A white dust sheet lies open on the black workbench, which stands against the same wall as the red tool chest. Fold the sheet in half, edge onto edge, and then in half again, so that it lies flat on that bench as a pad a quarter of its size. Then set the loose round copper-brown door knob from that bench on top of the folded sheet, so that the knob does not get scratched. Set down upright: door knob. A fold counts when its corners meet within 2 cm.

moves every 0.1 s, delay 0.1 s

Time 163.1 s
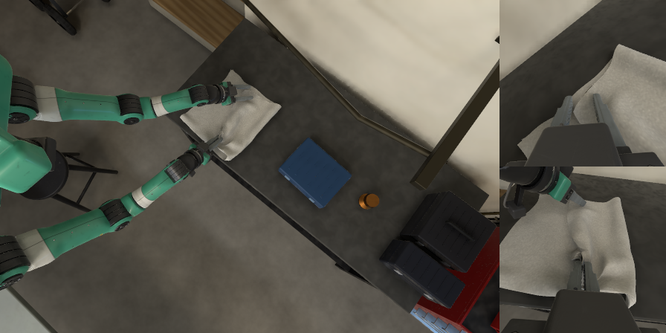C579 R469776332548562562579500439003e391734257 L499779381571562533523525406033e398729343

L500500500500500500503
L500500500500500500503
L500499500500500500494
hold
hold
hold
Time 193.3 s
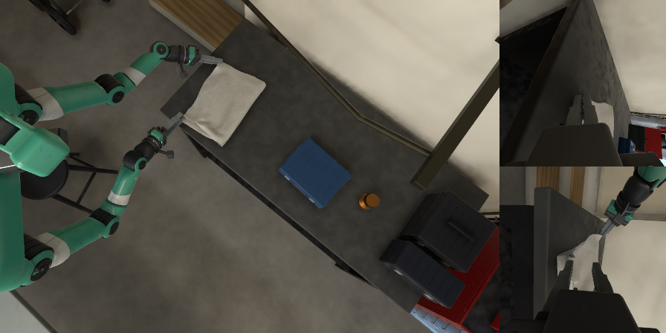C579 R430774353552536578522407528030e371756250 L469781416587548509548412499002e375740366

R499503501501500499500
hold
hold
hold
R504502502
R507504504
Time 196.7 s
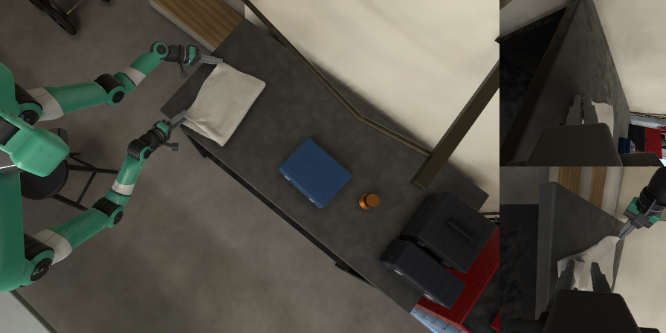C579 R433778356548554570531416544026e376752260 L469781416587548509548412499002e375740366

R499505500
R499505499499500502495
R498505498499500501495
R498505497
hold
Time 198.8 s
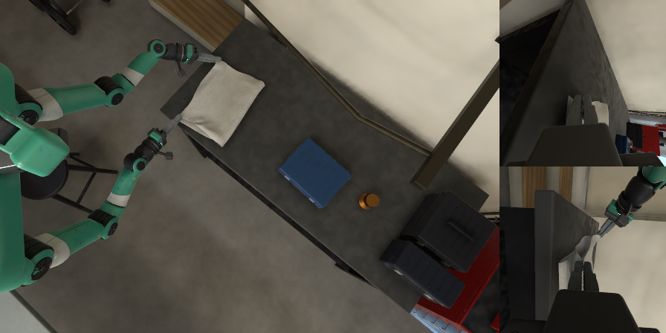C579 R429775354555526579517404520002e370756250 L467776415588547509548412497002e373741365

hold
R500504500 L500504501
R500508500499500500500 L499509502
R500512501 L499513503
R500512501 L499513503
R500510501 L499510502
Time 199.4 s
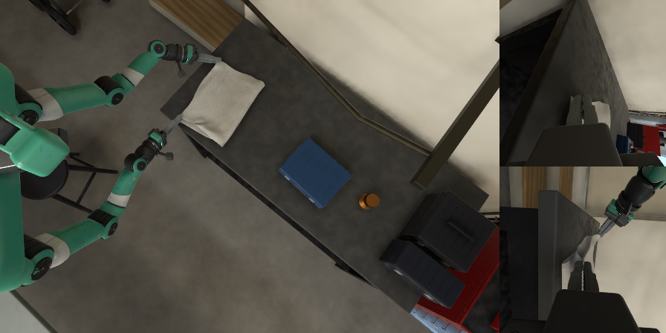C579 R429777354555527579517404521002e370756250 L467779415588547508548412497002e373741365

R500505500500500501509 L500505501500499500514
R500501499 L500500500500500498511
R500497499500500500515 L501496500500500496519
R500495499 L501494500500500496500
R498495497 L498494499501500496500
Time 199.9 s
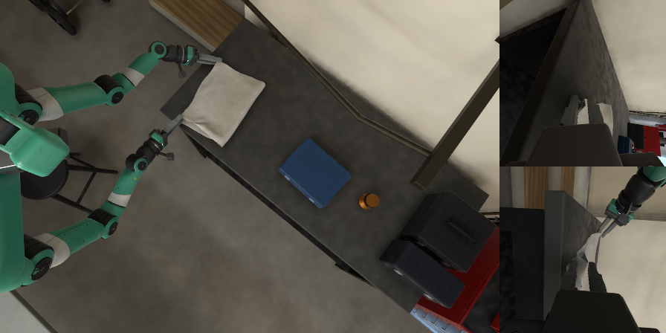C579 R429779354555527579517404521018e370756250 L467780416589545509545411498018e373741366

R492496490501501502500 L486496498501500497500
R487497482502502504504 L474497497502500497500
R487496479505504509500 L469497496507501498500
R490494482507506514504 L471496496513503498505
R495490487510508518500 L479493497519505498500
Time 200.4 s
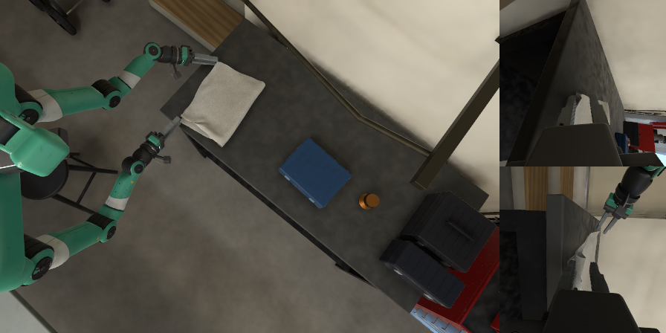C579 R427777350555527579521404519022e368757246 L462778415590542510542409496021e368745362

R498487492511508519503 L485490498522506499500
R499486494511509520500 L489488498523506500500
R501486494511509520500 L491487498524506501503
R503487495512509520500 L494487499524506501500
R506488494512509519500 L497487500524506502500
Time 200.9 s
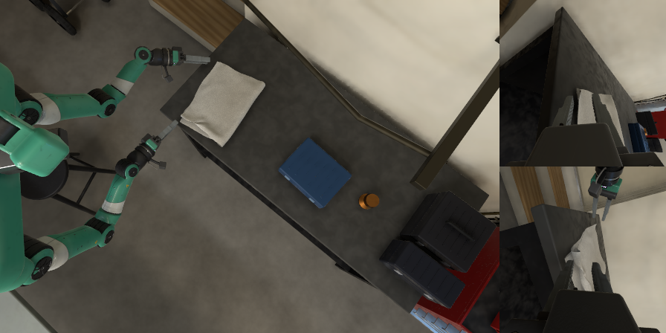C579 R425773346557531576545411503029e366758243 L455775414592538514540414468029e362750357

R509490493512510519500 L501489499523506504500
R512491491512510519504 L506490497523506506500
R516491489512510519500 L511491495522506507500
R519492487512510518500 L515491493522507508500
R521492485513510518497 L519491491522507508500
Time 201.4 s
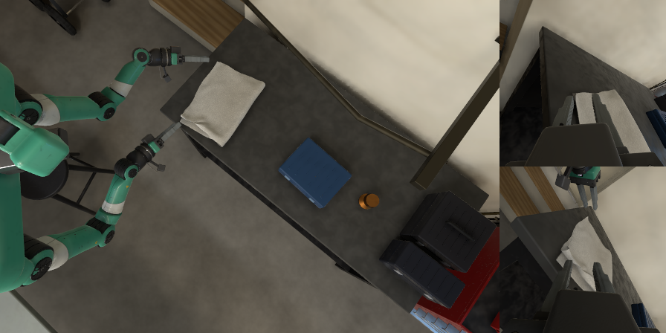C579 R429769343558534574567428481033e367758243 L456770413591538519541433438029e362751355

R522494485512510518500 L521492490522507509500
R522494485513510519500 L523494489522507509500
R522495485512510519500 L524495489522507509500
R522496486512511519500 L525497489521507510500
R523497486512511518500 L527498490521507512500
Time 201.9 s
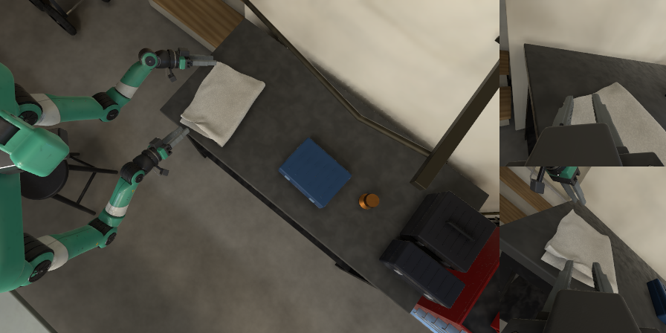C579 R438766337559536572578451461030e369758243 L464768409588543522540459418029e368749354

R525498487512512518500 L529500490520508513500
R526498488512512518500 L532500491520508513500
R528498489512512518500 L535501491519508513500
R529499489512512518500 L535501492519508512500
R530499490512512518500 L527501493514506509500
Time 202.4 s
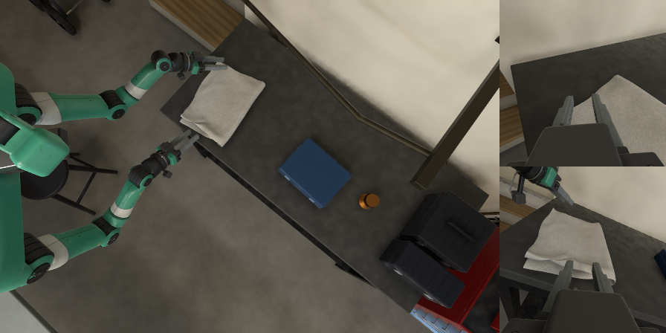C579 R447765333561539569579478443030e373757245 L476768406582551526536489407029e378744354

R529500490511511517500
R522500493508508512500
hold
R505500498502502503500
hold
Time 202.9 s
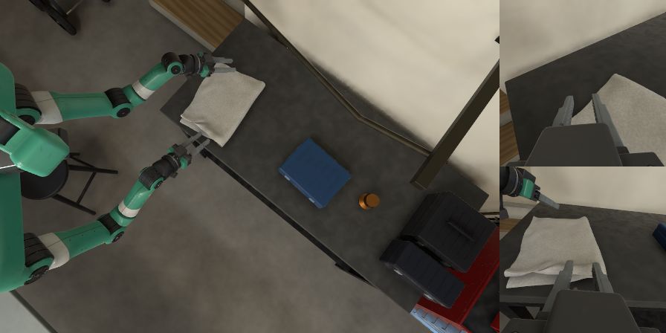C579 R456765330561542567574499433030e377756246 L482768404580553527532500405029e381742354

hold
hold
L490500512500499500500
L480501524500498500500
L472504536500497501500
L469506541499496501500
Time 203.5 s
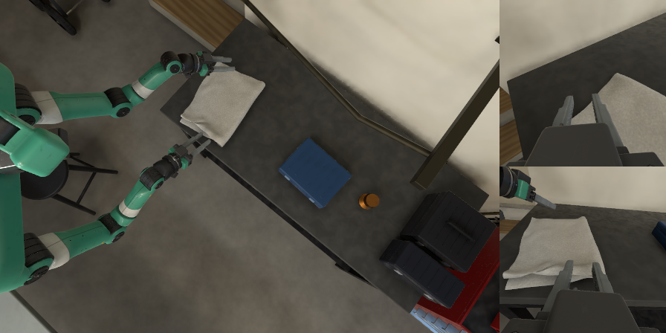C579 R456765329561542567574500432030e377756246 L478768408580553528533500406029e379742356

L470511542499496502500
L473514539499496503500
L481513529
L489508517
hold
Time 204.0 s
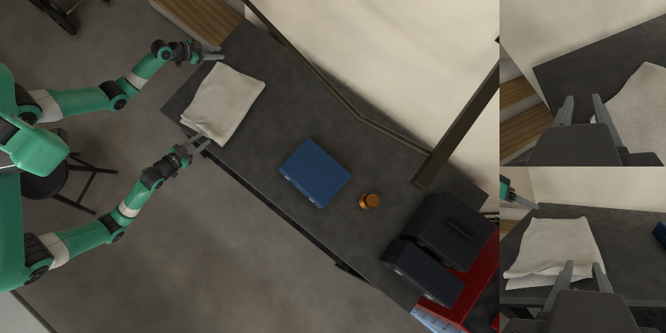C579 R456765330561542567574500432030e377756246 L468772422577556531537500407029e376741362

hold
hold
hold
L495506489499495500470
L490511480499490501500
L490516478498490503500
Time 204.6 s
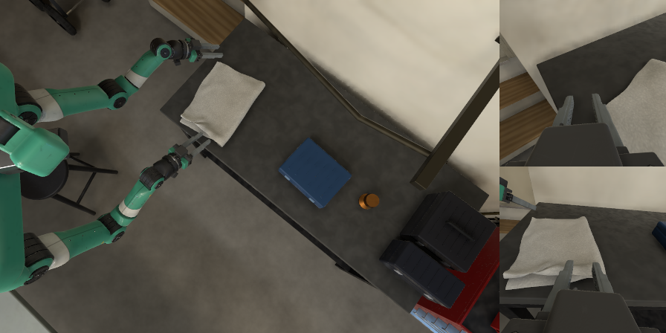C579 R456765330561542567574500432030e377756246 L467773422576556533539500408026e375743359

L493518485498493504500
L497516495498497505500
L499515500498499505500
L499513502498500505500
L500512502497500504500
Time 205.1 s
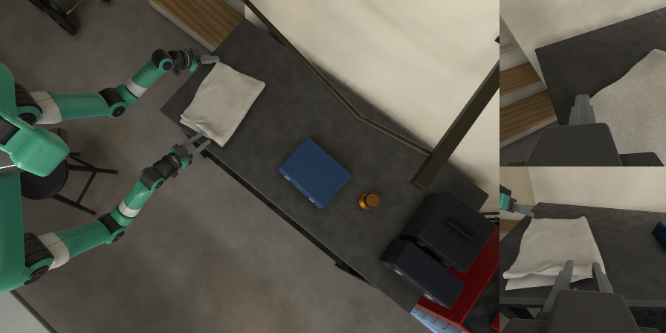C579 R456765330561542567574500432030e377756246 L465780418570561537546500411000e375745356

L500508503498500503500
L500502502499500501500
L500488499502502496500
L503472494505503491500
L514466481505506490500
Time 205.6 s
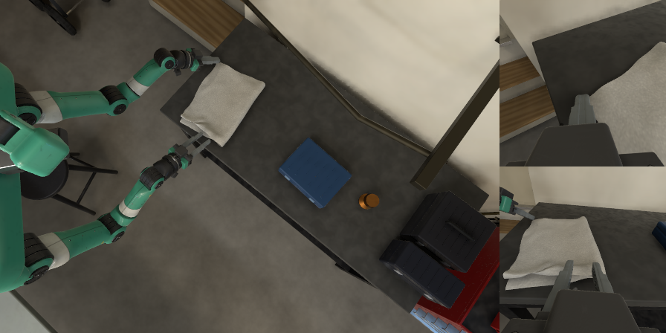C579 R456765329561542567574500432030e377756246 L465780418570562536546500411000e375745357

L528467466503507493500
L541475453502508496500
L547483447501508498500
L549491445500508501500
L548498443498507504500
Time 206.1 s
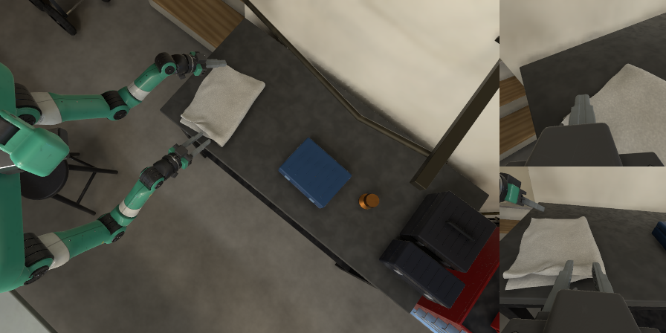C579 R456765330561542567574500432030e377756246 L475770406577555532538500408000e378745353

L548503443497506507500
L546507444497505509500
L540513452497505510500
L531519462497504510500
L521524476497503509500
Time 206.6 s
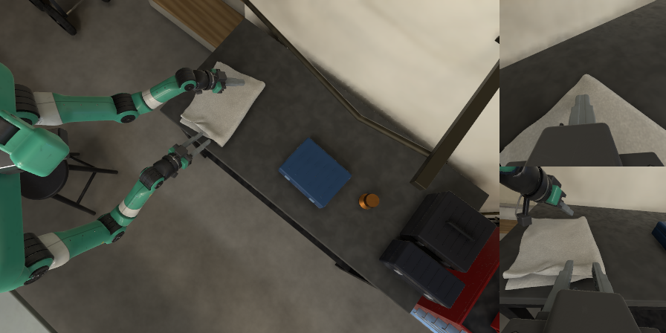C579 R456765329561542567574500432030e377756246 L495772384574563524530500405000e393735347

L512526486497502508500
L508520493
L507512494
L507505495
L508501495500501500500
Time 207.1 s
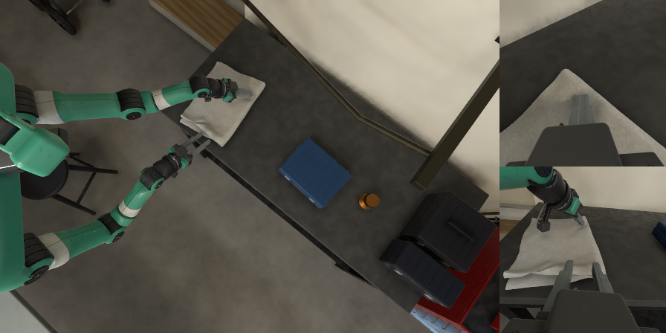C579 R456765330561542567574500432030e377756246 L499780379569570520528500404000e400727347

L508500495500501499500
L508500495500501498500
L506500496
hold
hold
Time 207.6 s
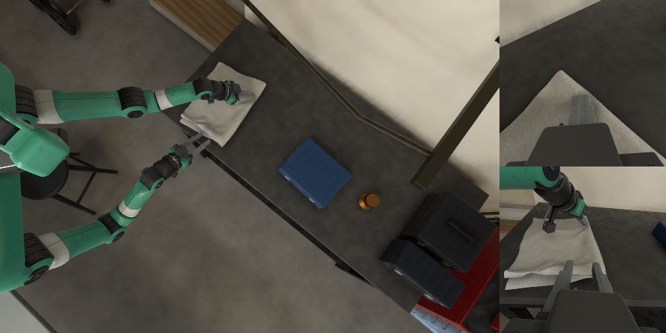C579 R456765329561542567574500432030e377756246 L502780377570569519527499404000e403723347

hold
hold
L502501500501499499500
L503502499502499498500
L505502499502499496500
L505500498502500495500
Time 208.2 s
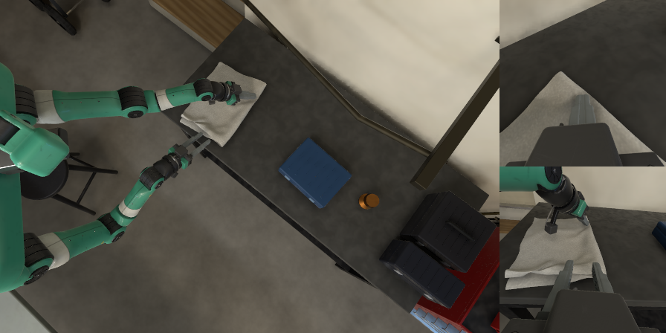C579 R456765329561542567574500432030e377756246 L503780377571567521528500404000e403723346

L504491499501500499500
L502483501499500504514
L494477509499499504507
L484477517500499500500
L475479525501498495496
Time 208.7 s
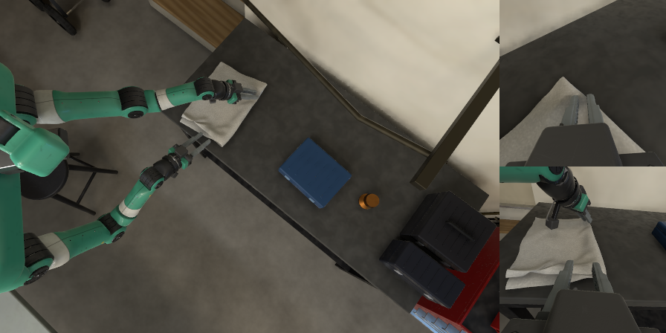C579 R456765330561542567574500432030e377756246 L503775378571567521529500404010e402724347

L466480532503498492500
L460479540504497489508
L456482547504497488500
L453487551504497488506
L453494554503498491500
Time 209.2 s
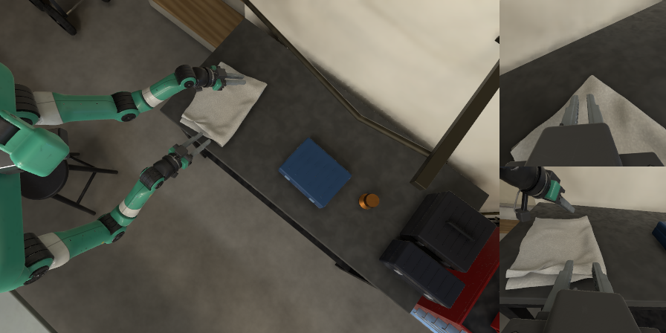C579 R456765329561542567574500433030e377756246 L490768391577559526531500405018e390737349

L455498557502499493505
L457502559
L459506560501500497500
L464516558500501500500
L469526554499502504500
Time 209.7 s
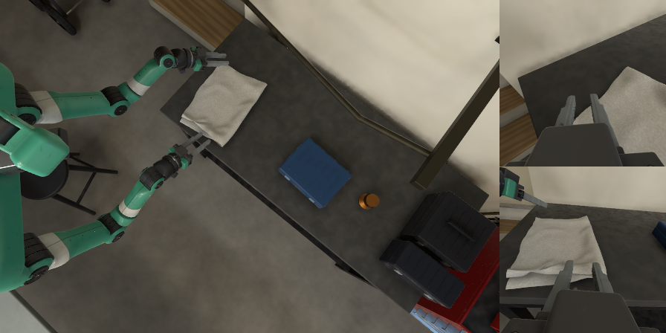C579 R456765329561542567574500433030e377756246 L472769415581552527532500405023e376743359

L478526541499502505500
L486518525
hold
hold
hold
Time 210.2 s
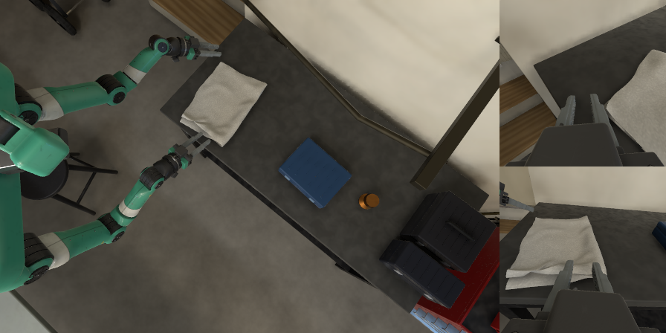C579 R456765329561542567574500432030e377756246 L466775425579555525530500405023e376739365

hold
L507498479500498503510
L513496460501495505500
L515500453502495506500
L513506460503496505500
L508512476503498504500
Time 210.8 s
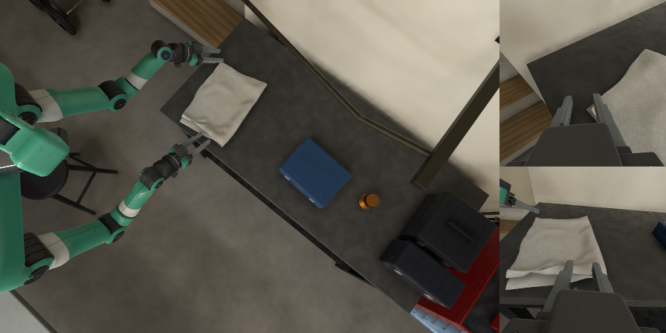C579 R456765329561542567574500432030e377756246 L470775415576559529534503406033e377743357

L504515488502499503500
L501515495500500502500
L500514499497500500500
L499511500495500498500
L500507501493500497500
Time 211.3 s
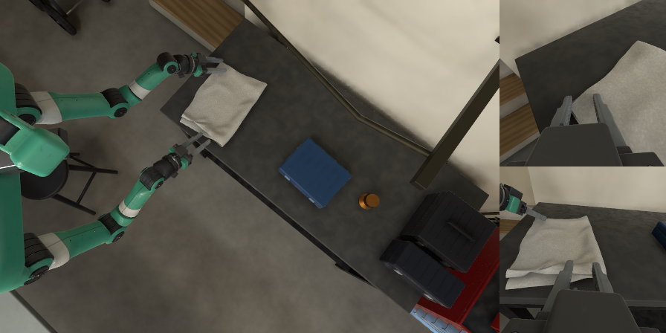C579 R456765329561542567574500432030e377756246 L471780411573561530535505406033e377744355

hold
L500502500496500499492
L500501499
L501501497
hold
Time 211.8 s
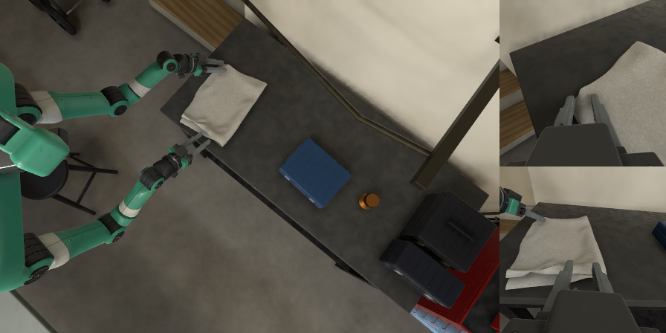C579 R456765330561542567574500432030e377756246 L471782411575561527535498406026e377744356

L501500498
L500493499501500500500
L499484501
L495476513503502496505
L490474527504503492500
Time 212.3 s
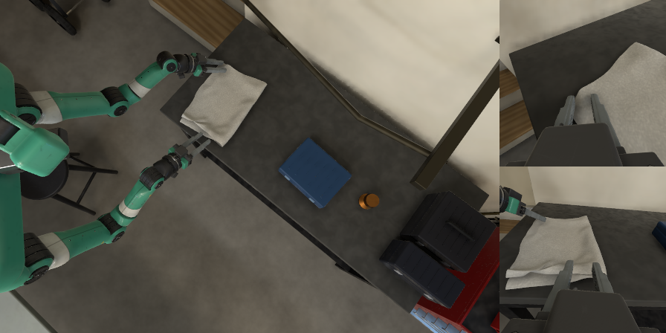C579 R456765329561542567574500432030e377756246 L471779410575561527535499406025e377744356

L487485542503505493500
L487496547502505497497
L491503537500504500500
L495503522
L498502509500501501507
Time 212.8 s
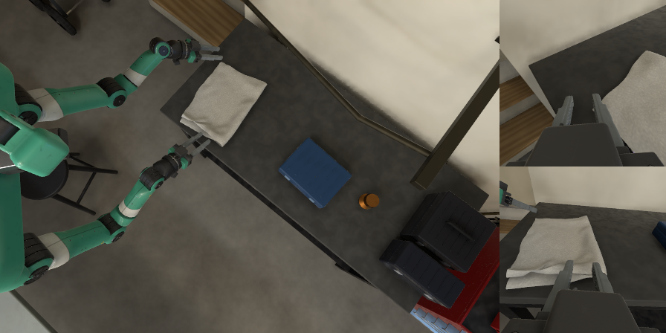C579 R456765330561542567574500432030e377756246 L467775423579555525530500405030e376740364

hold
hold
hold
hold
hold
L487498485501500496500
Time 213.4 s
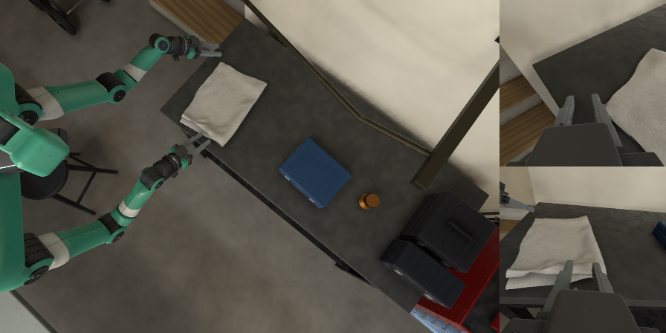C579 R456765329561542567574500432030e377756246 L467775426579556524529500404027e376738366

L473496469502500491500
L461496455503500488500
L457496448504501487500
L457495446503501488500
L458495446503502489500
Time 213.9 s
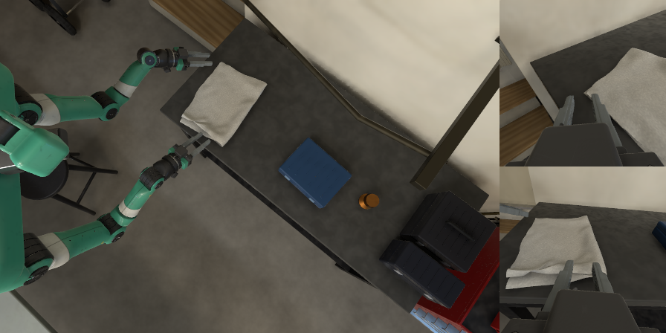C579 R456765329561542567574500432030e377756246 L455774411586545526529500404027e361753351

L459497443
L461500441
L465501439500502498500
L469502441500502499500
L478502456
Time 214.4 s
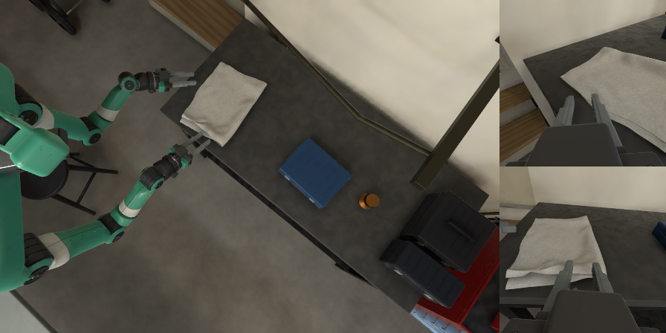C579 R456765329561542567574500432030e377756246 L440774389589539525527500404027e344759330

L487501474
hold
hold
hold
hold
R487501517500497500495
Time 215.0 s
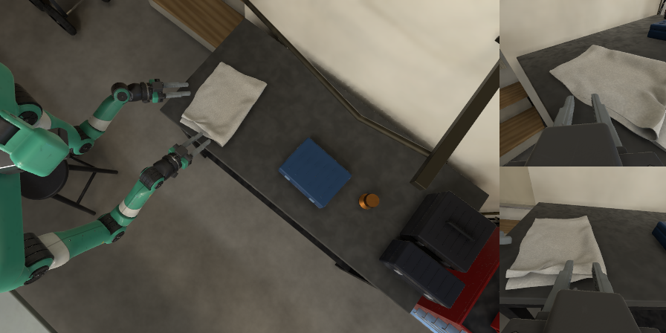C579 R456765329561542567574500432030e377756246 L437774383589539524526500404027e339760326

R474502534499494501489
R463503549499491501500
R458505555498490502496
R457509555497491502500
R459514552496492503500
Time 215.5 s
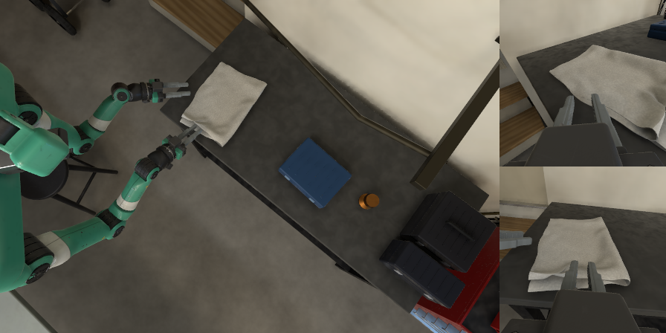C579 R447766341556543571578500438015e377755251 L437774383589539524526500404027e339760326

R467521541494494505500
R477526526492496506500
R486527511492498505500
R492525502494499504503 L500500499
R495521497496499503500
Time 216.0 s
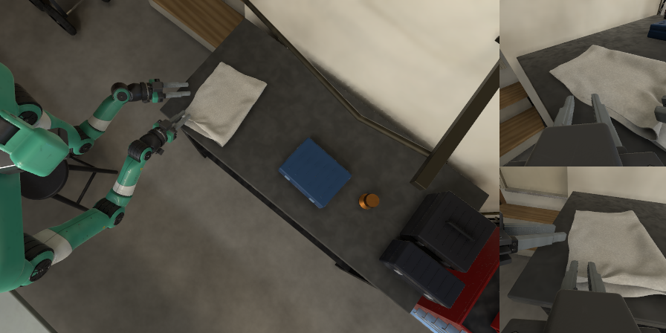C579 R435775356548553570583500444015e377751260 L437774383589539524526500404027e339760326

R496517496497499503500
R497515496
R498513497498500502493
R498510498498500501500
hold
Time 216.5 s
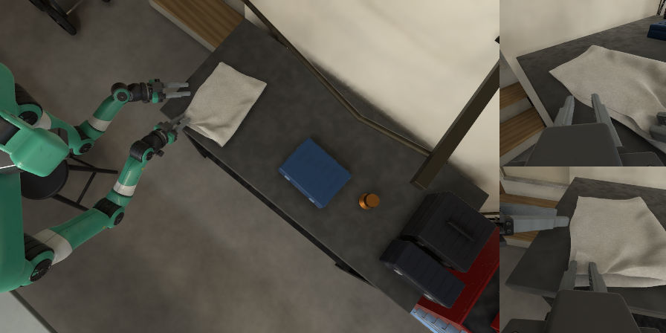C579 R434781355546557569583500444018e377752259 L437774382589539524526500403027e339760325

R500503499499500500493
R500502499
R500501499500500500511
hold
hold
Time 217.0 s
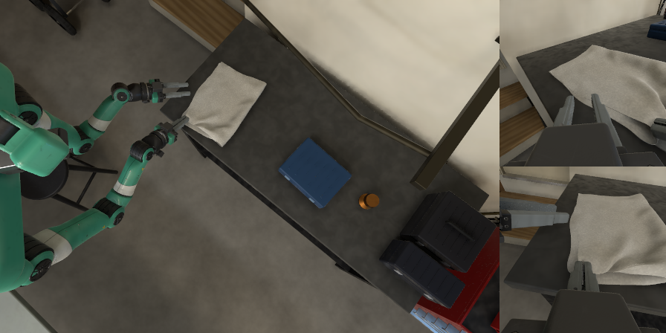C579 R434782355546557568583500444002e377752259 L437774383589539524526500403027e339760325

hold
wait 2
R499494500501500500500
R498486499503500498500
R496473495506500496500
R495464492509500494500
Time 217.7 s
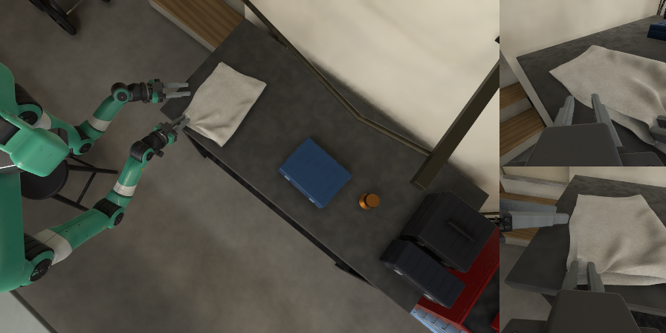C579 R434779354546556569583500444013e376752258 L437774382589539524526500403027e339760325

R495469492508500495500
hold
hold
hold
hold
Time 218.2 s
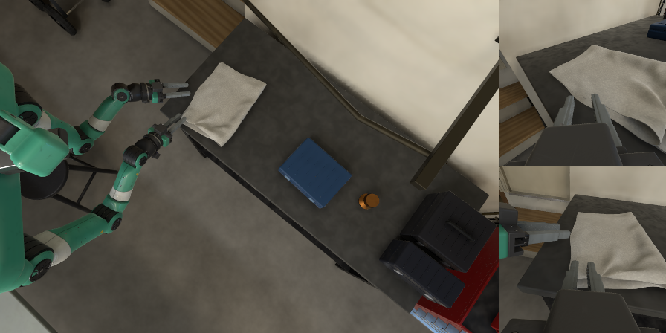C579 R432771352549548573583500444013e374754255 L437774382589539524526500403027e339760325

hold
R508488493502501498509 L487486503501496497500
R515477486505502496518 L474472507503492494500
R521466480507503495500 L463460509504489492500
R523463477508503494526 L458456510504487491500
R524461477509503494500 L458454511504487490500
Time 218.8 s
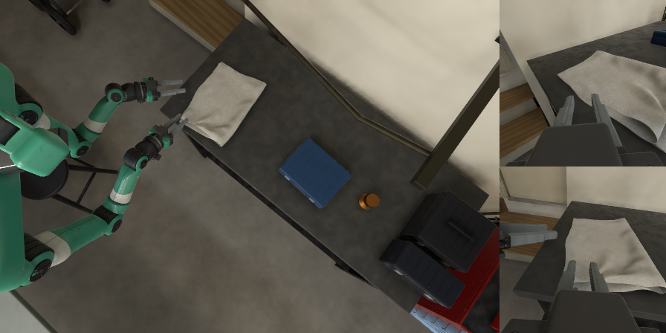C579 R436764348552542574582500443036e374755252 L429766384589533532533500406027e334759320

R524463478508503494500 L459455511504487490500
R517472484506503495500 L470467508503490492500
L482480504
R504493496
hold
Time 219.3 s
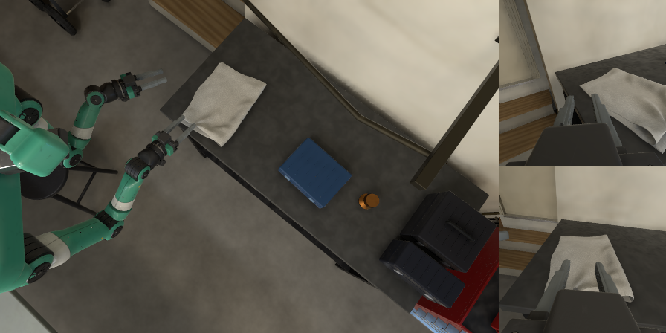C579 R443753342557533576580500440040e375755249 L417753387587523545546500411027e331757312

hold
hold
hold
B500497505
B501493513
B503487523
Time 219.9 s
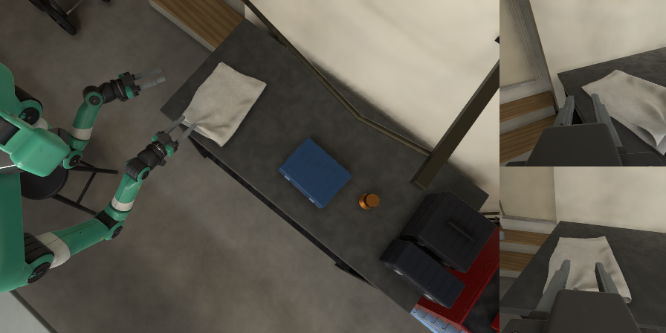C579 R443752342557532576580500440040e375755249 L416753388586522545547500411027e330757312

B504482533
B505476543
B506472552
B507468559
B508464566
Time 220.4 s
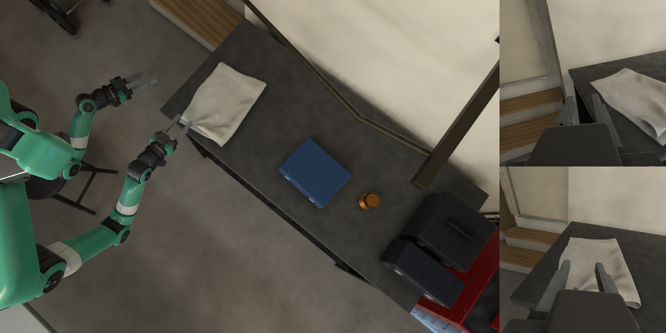C579 R438753344545533583588500452040e385755242 L405753385579523557559500419027e331757296

B509460572
B511457578
B512456582
B512454585
B512453587
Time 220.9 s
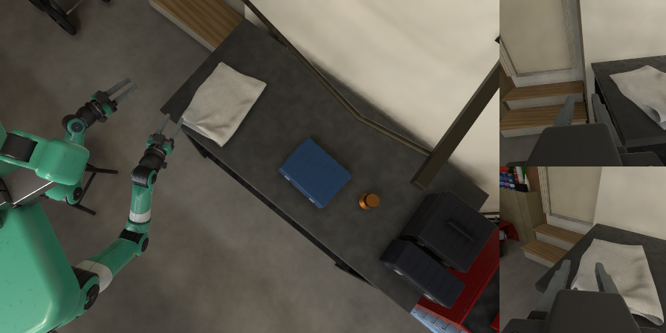C579 R428753346522532592597499477040e405755233 L385753377561523576578500437027e338757271

B512453588
B512453587
B511454585
B511455582
B511458578
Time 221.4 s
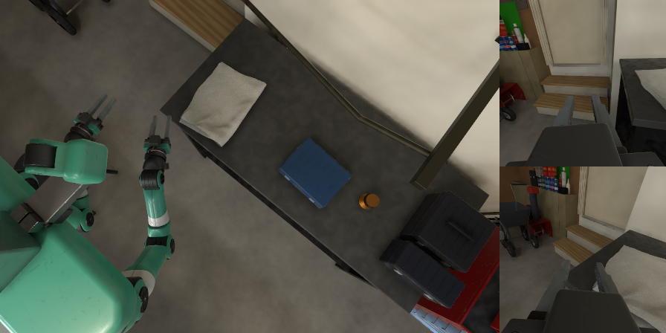C579 R416753345493532594600499507040e428755230 L366753362536523591593500464027e353757246

B510461573
B508464567
B507467560
B506471552
B505476543
